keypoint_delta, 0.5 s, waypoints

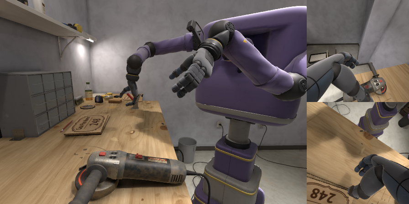R -148 175 779, -72 68 12, 68 73 -11, 40, tips 17 12 106, 26 68 106, 7 68 106. L 60 40 396, -72 68 14, -4 -25 97, 83, tips 17 11 104, 26 -92 107, 7 -92 107. Camera 339, 0 23 97, 100 -1 0

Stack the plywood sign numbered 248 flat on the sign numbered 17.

R504494499498497501504504500t500500500i500500501m500500501 L500500500t500501500i500500500m500500500
